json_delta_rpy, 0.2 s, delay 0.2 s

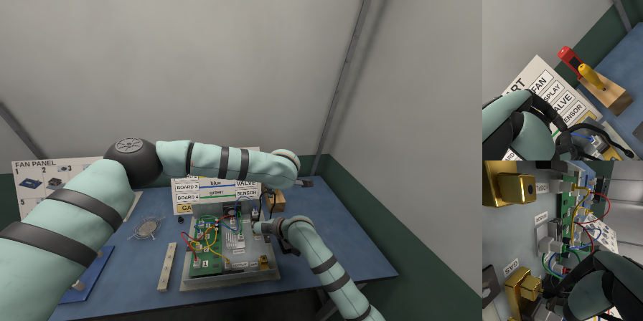R 504 -50 83, 74 10 -66, -13 99 1, 1, tips 13 29 104, 13 48 105, 6 38 52. L 508 -75 248, 0 -1 -100, -99 -15 0, 0, tips 15 -32 91, 16 -46 92, 5 -37 53. Base. Camera 122 2 643, 82 3 -57, 3 -100 0

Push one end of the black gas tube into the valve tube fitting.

{"right": {"position": {"x": 0.4, "y": 0.1, "z": -0.6}, "grip": 0.00}, "left": {"position": {"x": 0.0, "y": -0.2, "z": -2.3}}}
